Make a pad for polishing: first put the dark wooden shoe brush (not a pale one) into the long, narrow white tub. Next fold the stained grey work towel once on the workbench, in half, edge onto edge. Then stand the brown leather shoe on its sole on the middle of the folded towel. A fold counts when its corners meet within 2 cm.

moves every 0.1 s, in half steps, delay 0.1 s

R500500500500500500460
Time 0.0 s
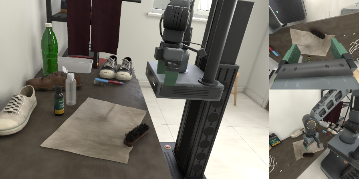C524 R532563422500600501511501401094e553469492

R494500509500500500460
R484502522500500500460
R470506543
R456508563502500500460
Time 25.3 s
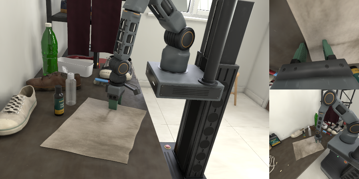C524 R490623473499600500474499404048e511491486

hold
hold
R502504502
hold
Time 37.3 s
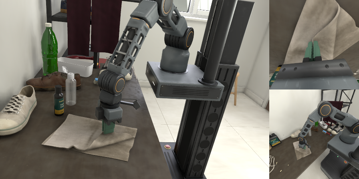C524 R487619417500600500550500413003e520505462

R509470481
R520452467
R526446456
R530466446
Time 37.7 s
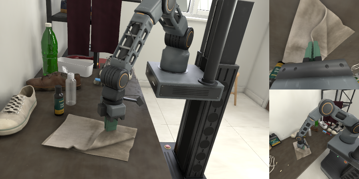C524 R490612411500600500550500413003e523502462

R533496443
R529520450
R521532461
R515530470
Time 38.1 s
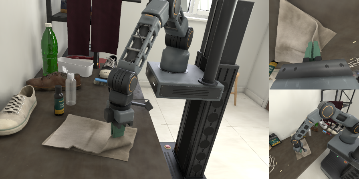C524 R496612400500600500550500413003e528505458

R515526472
R515520472
R517520473
R512514478
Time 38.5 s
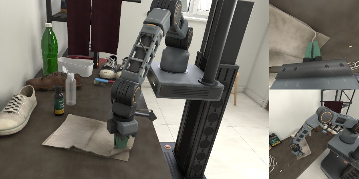C524 R500617394500600500550500413003e529512453

R507510485500502500521
hold
R502500498
hold
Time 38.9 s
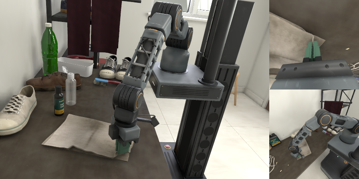C524 R501619391500600500549500413004e530515451

hold
hold
R502502498
R509506483
